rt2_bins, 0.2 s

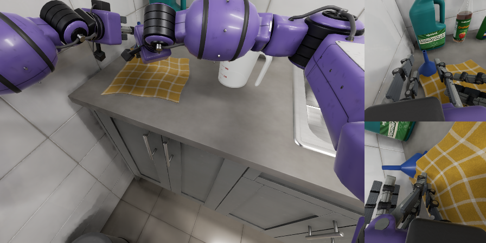R 755 -117 54, 76 4 -64, -64 -4 -76, 5. L 832 -85 120, 70 -61 -38, -66 -75 0, 51. Camera 197 -29 353, 59 -24 -78, -37 -93 0

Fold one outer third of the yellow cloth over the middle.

0 132 128 122 128 128 128 240 131 126 126 128 128 128 159
